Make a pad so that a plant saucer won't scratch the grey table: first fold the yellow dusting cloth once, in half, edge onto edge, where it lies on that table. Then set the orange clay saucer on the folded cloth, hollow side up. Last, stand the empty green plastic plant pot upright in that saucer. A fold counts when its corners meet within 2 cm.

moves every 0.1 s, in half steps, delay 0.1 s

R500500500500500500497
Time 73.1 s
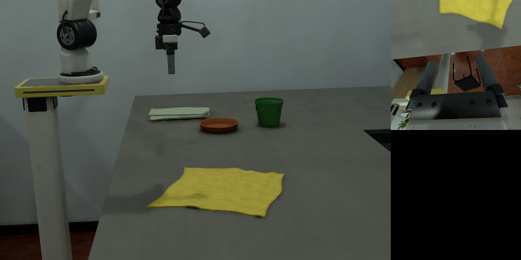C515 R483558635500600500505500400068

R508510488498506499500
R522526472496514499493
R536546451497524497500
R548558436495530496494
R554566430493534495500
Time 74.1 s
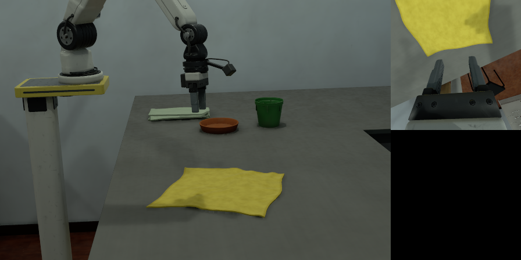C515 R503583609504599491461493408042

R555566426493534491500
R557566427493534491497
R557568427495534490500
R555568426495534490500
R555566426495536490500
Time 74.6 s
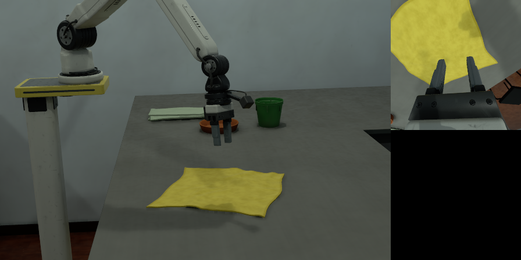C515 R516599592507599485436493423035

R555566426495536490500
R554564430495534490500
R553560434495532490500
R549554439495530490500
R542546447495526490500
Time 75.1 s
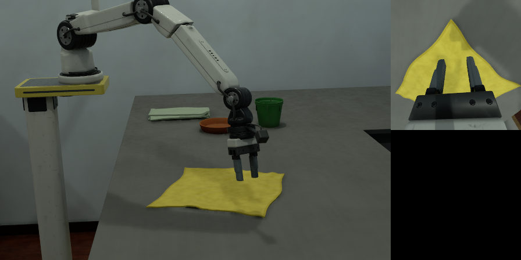C515 R531618571510597478414497449035

R531534460496518492500
R516518478
hold
hold
hold
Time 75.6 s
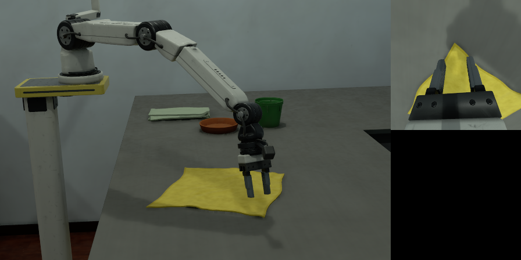C515 R536624564511596475409500459035

hold
R499518497500496500500
R498536495500492500500
R496546492501488498500
R498542493501488498500
R498528495500492500500
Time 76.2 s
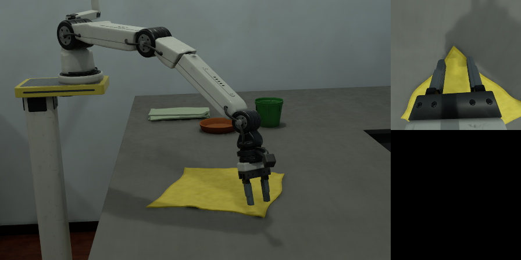C515 R536630563513596476411500454035

hold
R500500500
hold
hold
R500502500
R500508500
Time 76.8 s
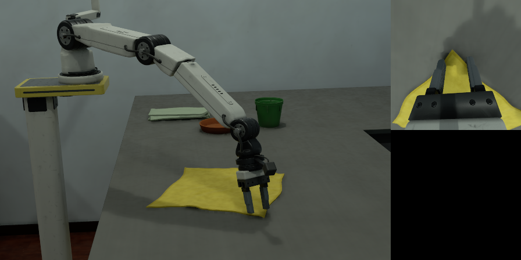C515 R536633563514596476413500451035

R500512500
R500512500
R500512500
R500512500
R499514502500500500497
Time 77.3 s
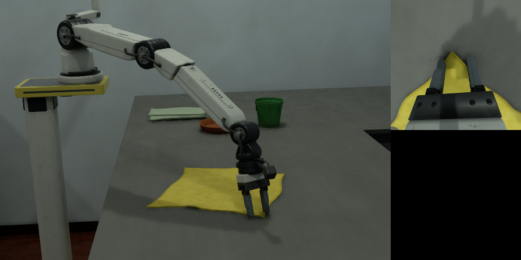C515 R536636563514596476413500451035

R497500501
R497500501
hold
hold
hold
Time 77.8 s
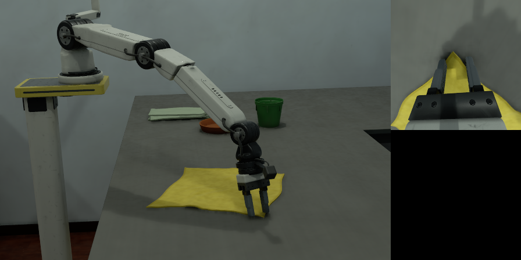C515 R536636563514596476413501451032

hold
R500502500500498500490
R500504500500494500490
R500504500500490500496
R498506499500490500500
R497506501499490502490
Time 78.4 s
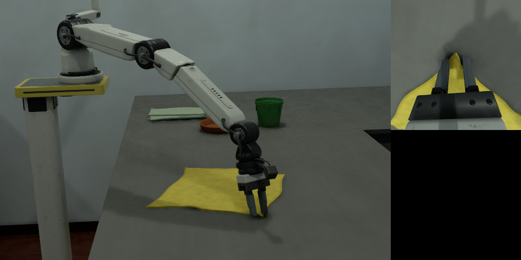C515 R536636563515596477415501448020

R497506501499490502491
R497506501500490500496
R497508501500490500500
R497508501501490503500
R497508501501490503500
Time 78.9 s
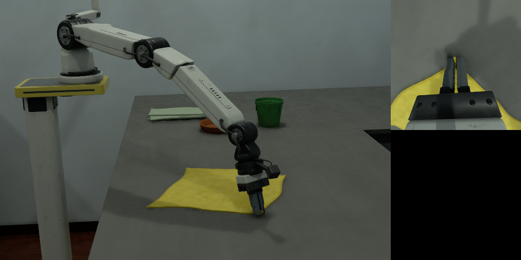C515 R536636563518596478420501440004

R497508501500490500495
R497508501500490500500
R497508501500492500500
hold
hold
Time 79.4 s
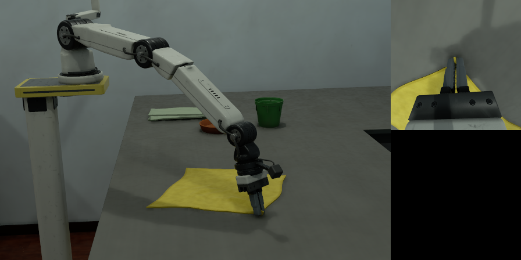C515 R536636563519596479425501434002

R501482511505500504500
R501460522510502508500
R509434530514504509500
R510424539516504510500
R512428546516494514500
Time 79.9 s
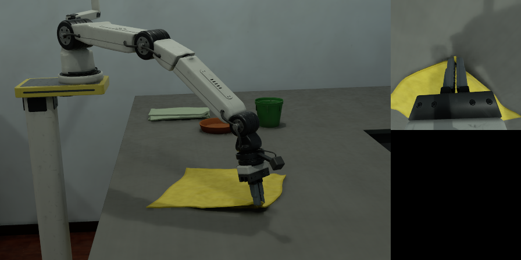C515 R537628567515598485424502435002

R513446549515482518500
R518460553514474520500
R520468558512472519500
R524478565508468513500
R529484569502466505500
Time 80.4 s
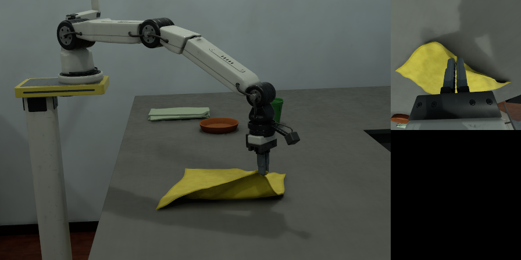C515 R541614580501600499435500424002

R532492572500464500500
R532502572500464500500
R530520567500464500500
R527534562500464500500
R525546557500464500500
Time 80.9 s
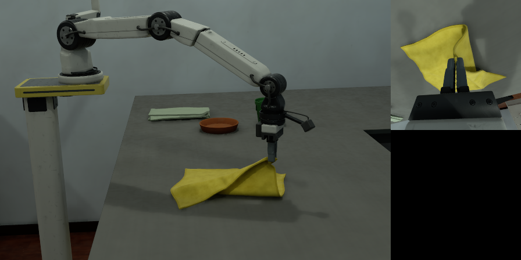C515 R549614598499600500462499407002

R523552555501464498500
R522556554501464498500
R522556554500464500500
R520548547500468500500
R515536535500476500500
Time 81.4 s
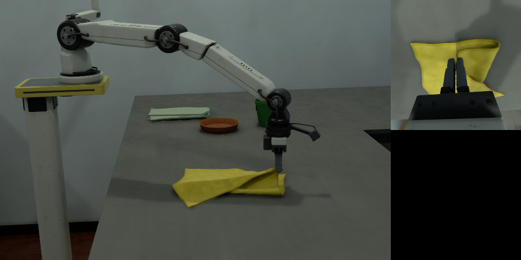C515 R555627613499600500494500400002

R509520518500488500500
hold
hold
hold
R508500520499498496500
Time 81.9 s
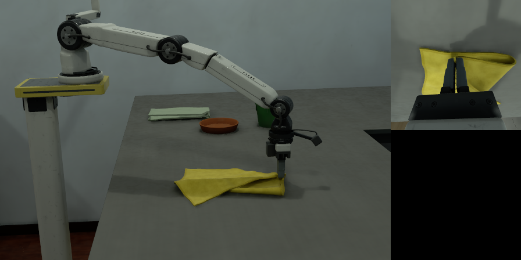C515 R557632618499600500505500400002

R518502540498498489500
R523504550496500486500
R522504548498500489500
R513502530498500493500
hold
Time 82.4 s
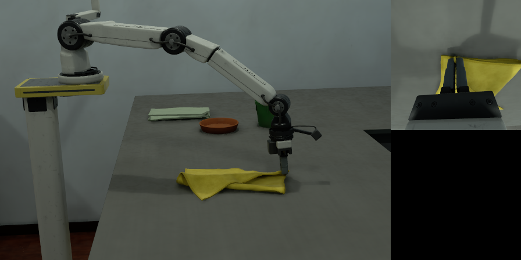C515 R561633627507600498505497400002

hold
R500502500
hold
hold
R500500500500500500531
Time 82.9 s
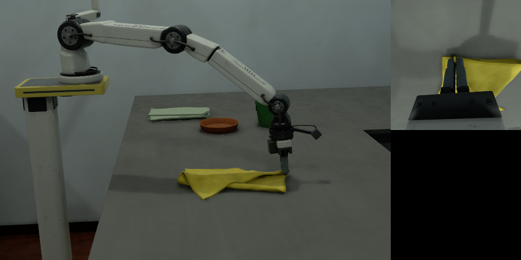C515 R561633628509600497505497400002

hold
hold
hold
hold
R500484500
R499460497
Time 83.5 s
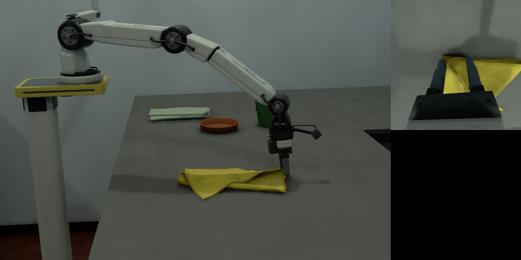C515 R561633628508600497505497400033

R481448487502502501500
R453450471501508503503
R430466457501512503500
R420486449501512503500
R415502445503512503500
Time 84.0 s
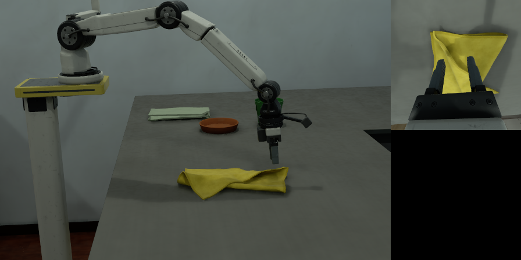C515 R551622622507600498499498400036

R413504445502514505503
R413504447502514505500
R413502447501512504500
R413502445501512503500
R413502445501512503500
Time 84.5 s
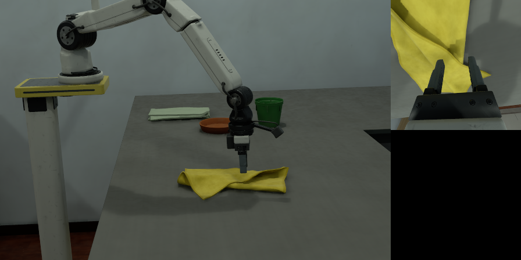C515 R530623609504600499488499401039

R413504447502514505500
R415504445501514504500
R424506450501512504500
R438504459501510504500
R458502475501508503500
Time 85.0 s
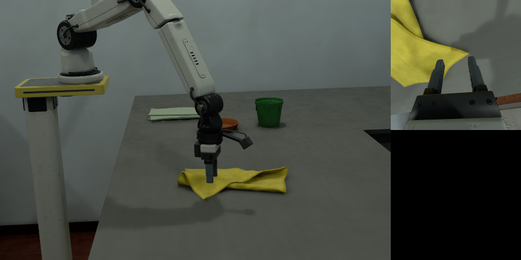C515 R507624594501600500476500403039

R481502489
hold
hold
R502502501
R500516500500494500500
R500530500500490500500
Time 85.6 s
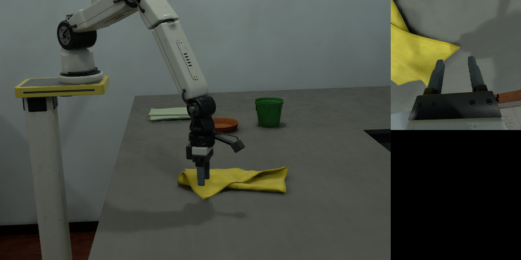C515 R503624591500600501473501404039

R500538500498488499500
R500538500498488499500
R502538501500488500500
R500534500500490500500
R500522500500494500500
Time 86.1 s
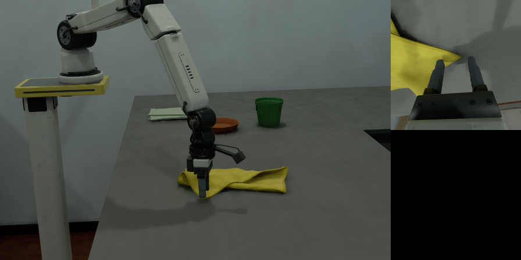C515 R503634591500600500483500401039

hold
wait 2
R500504500
hold
R500504500498500499493
R501504504
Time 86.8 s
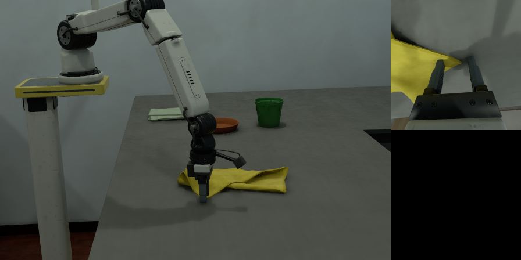C515 R503636591500600500486500401039

R500504506499500502491
R499506508
R499506508500500500490
R500504513500500500490
R501506511500500500493
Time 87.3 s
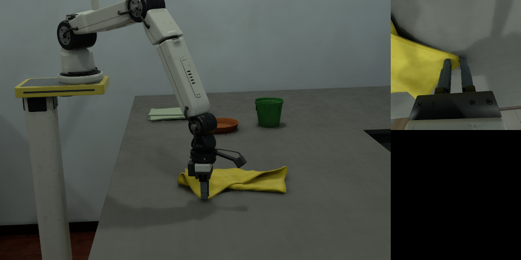C515 R503636593500600500486500401014

R500506513500500500493
R501506511
R500506513499500502495
R500504513
R499506508
